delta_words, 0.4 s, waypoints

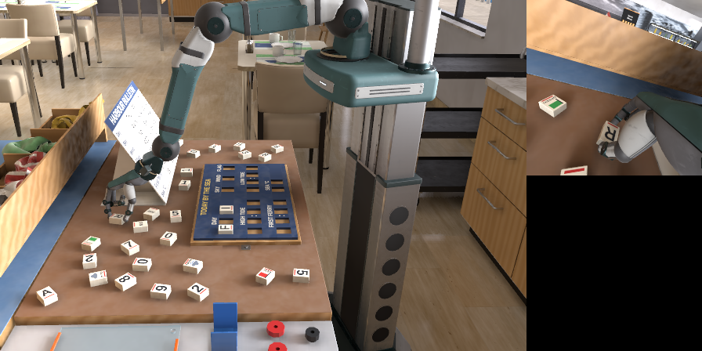R -395 719 1209, -12 92 -37, -96 -1 29, 21, tips 15 22 124, 15 71 125, 7 43 67. Base. Camera 1540, 1 44 90, 100 -2 0

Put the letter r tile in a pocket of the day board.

R right 2 up 6 away 1 tipnear 17 cw 15 tipleft 7 close 15t500504500i501495499m500500500 B500500500
